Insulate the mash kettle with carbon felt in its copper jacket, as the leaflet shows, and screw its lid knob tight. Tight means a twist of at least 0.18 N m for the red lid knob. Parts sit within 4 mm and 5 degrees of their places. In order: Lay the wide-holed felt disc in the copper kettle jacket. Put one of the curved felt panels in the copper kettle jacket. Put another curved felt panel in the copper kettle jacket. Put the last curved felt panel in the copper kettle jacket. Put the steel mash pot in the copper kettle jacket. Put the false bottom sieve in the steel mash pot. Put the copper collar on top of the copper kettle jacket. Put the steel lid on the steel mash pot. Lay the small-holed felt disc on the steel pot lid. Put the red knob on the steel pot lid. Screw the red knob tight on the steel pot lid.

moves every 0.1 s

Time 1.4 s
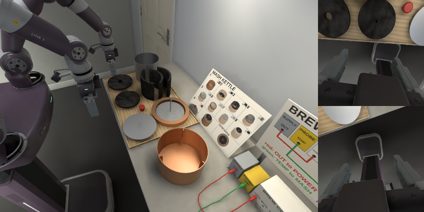C544 R438617369500600500529500404094e396516335 L434640468500600500529500404094e393533440

R499499499 L499499499
R499496499 L499496499
R499490499e500491500 L499489499e500491500
R499481499e500482500 L499481499e500482500
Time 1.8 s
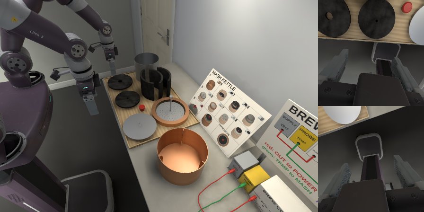C544 R438614369500600500529500404094e396515335 L434637468500600500529500404094e393531440

R499476499e500477500 L499476499e500477500
R499477499e500478500 L499477499e500478500
R499481499e502480501 L499481499e502481501
R499489499e502486502 L500488499e502488501
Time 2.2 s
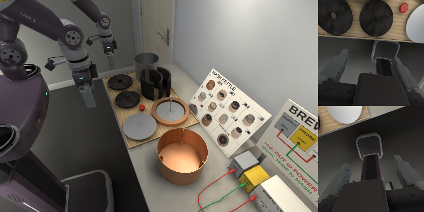C544 R438606369500600500529500404094e396506335 L434628468500600500529500404094e393522440

hold
L499499499
hold
hold
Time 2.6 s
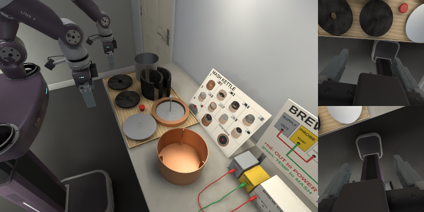C544 R438606369500600500529500404094e397504335 L434628468500600500529500404094e393521440

hold
B504500495
B514498482
B528496466
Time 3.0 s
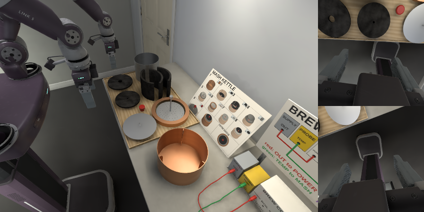C544 R440605367500600500526500403094e398504335 L439627466501600500526500403094e397521439

B540494452
B549493441
B554491433
B557490429
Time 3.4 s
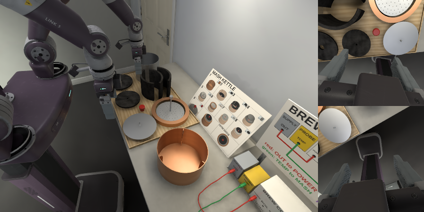C544 R463606353500600500509500400094e413504329 L479628451500600500509500400094e429521433

B555491431
B550492438
B542493448
B532495460
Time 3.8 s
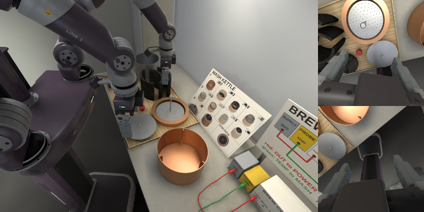C544 R480606336499600500492500400094e426504321 L513628429500600500492500400094e461521420

B520498476
hold
hold
hold
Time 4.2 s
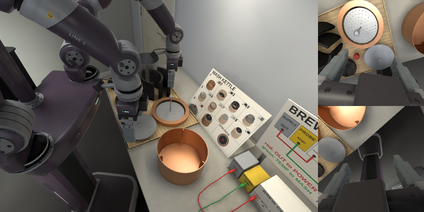C544 R482606333500600500489500401094e429504318 L517628425500600500489500401094e468520416

hold
hold
hold
R501500498
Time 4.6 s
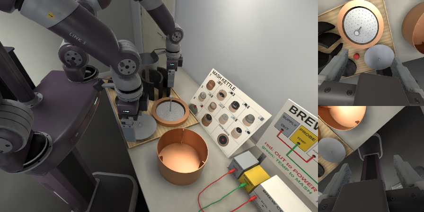C544 R482606333500600500489500401094e430504319 L517628426500600500489500401094e469521416

hold
hold
hold
R497501490 L492503507500499500500
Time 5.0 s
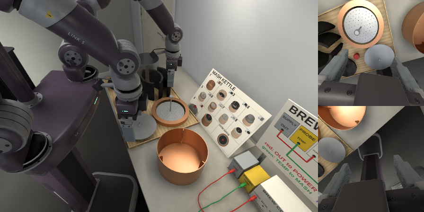C544 R481606333500600500489500401094e430504319 L516628426500600500489500401094e469521416

R496504479 L486508515500498500500
R493507466 L476513524500497500500
R489509456 L468516532500497500500
R488511450 L463519537501496500500
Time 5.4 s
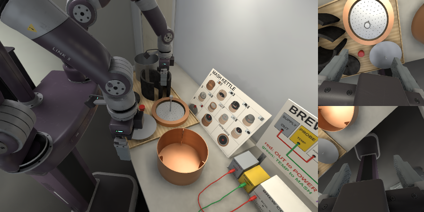C544 R479609318500600501489501401094e428504315 L506634438500600499493499400094e467521422

R488511447 L461520539501496500500
R488511446 L462520539501496500500
R489511446 L463520539501496500500
R489511448 L463521539501496500500
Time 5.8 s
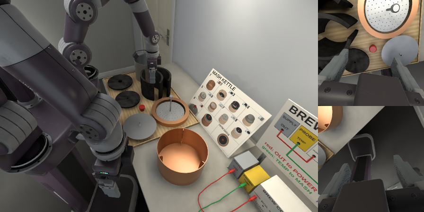C544 R475613299500600501489501401094e429505308 L493642452500600499498499400094e463524434

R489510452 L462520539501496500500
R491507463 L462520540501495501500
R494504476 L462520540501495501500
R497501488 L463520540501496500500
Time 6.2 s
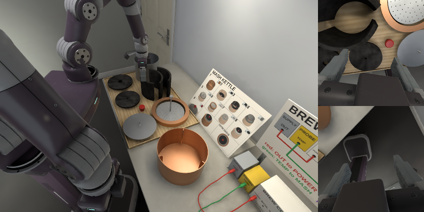C544 R471617283500600501489501401094e431506302 L476652471500600499506499400094e458530448

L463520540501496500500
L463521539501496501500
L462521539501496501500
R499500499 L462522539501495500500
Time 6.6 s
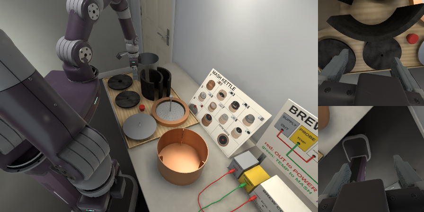C544 R471617283500600500489500401094e431506302 L463660486500600499511499401094e449539462

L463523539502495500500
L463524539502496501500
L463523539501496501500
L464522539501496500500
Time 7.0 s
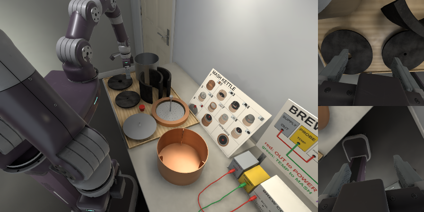C544 R471617283500600500489500401094e431506302 L447672505500600499518498402094e439551474

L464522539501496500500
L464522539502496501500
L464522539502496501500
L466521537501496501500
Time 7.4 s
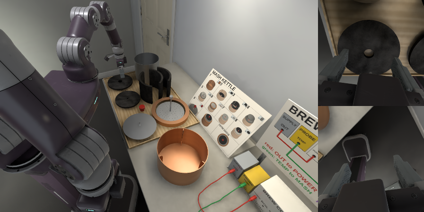C544 R471617283500600500489500401094e431506302 L432681521500600499523499403094e428565481

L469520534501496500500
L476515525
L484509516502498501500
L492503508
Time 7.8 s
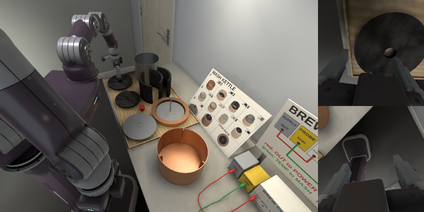C544 R471617283500600500489500401094e431506302 L423687531500600499527499404094e422577485

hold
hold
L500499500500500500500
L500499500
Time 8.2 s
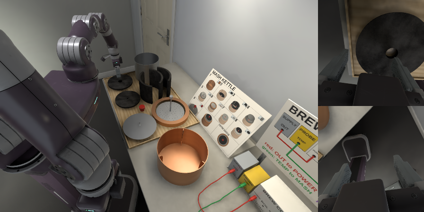C544 R471617283500600500489500401094e431506302 L423687531500600500527500404094e421578485

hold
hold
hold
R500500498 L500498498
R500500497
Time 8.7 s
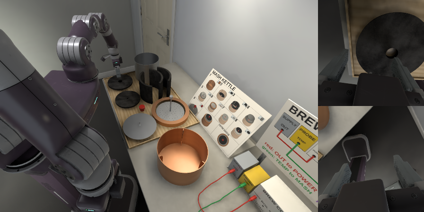C544 R471617283500600500489500401094e431506302 L423687531500600500527500404094e421578485

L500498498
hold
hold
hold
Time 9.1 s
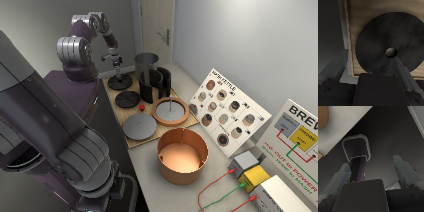C544 R471617282500600500489500401094e431506301 L423687531500600500527500404094e421578485

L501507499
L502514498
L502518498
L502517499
